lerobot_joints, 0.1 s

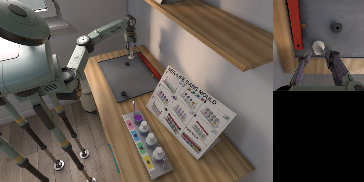R joints -66 101 83 60 84 101 95, 748 378 82, 0 0 -100, -100 -1 0, 42. Torso joints 616. Base. Camera 308 -754 853, 27 64 -72, 92 -40 -1
{"j1.pos": -66.4, "j2.pos": 100.6, "j3.pos": 83.4, "j4.pos": 59.9, "j5.pos": 84.2, "j6.pos": 100.9, "j7.pos": 94.6, "grip.pos": 35, "t1.pos": 616.3, "forward.pos": 0.0, "left.pos": 0.0, "turn_left.pos": 0.0}

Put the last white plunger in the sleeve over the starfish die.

{"j1.pos": -67.0, "j2.pos": 99.6, "j3.pos": 83.8, "j4.pos": 61.3, "j5.pos": 84.6, "j6.pos": 99.8, "j7.pos": 94.0, "grip.pos": 35, "t1.pos": 616.3, "forward.pos": 0.1, "left.pos": 0.0, "turn_left.pos": 0.0}
